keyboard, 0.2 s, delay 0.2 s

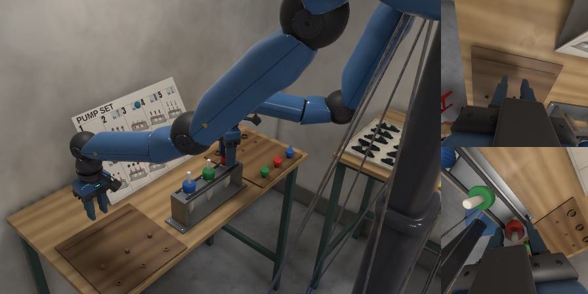R 40 772 1106, 0 100 0, -33 0 94, 50. L -329 823 896, 0 100 0, 66 0 76, 30. Base. Camera 1710, 1 55 83, 100 -2 0

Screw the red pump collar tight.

R> x8
